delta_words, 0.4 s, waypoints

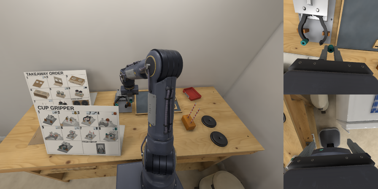R 405 430 -89, 0 100 0, 11 0 -99, 110. L -77 567 512, 0 100 0, 100 0 8, 20. Base. Head 84 45. Camera 684, 0 71 71, 100 0 0

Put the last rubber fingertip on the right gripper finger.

R right 0 tipaway 0 L left 36 down 6 near 5 tipaway 0 close 20 B500500500
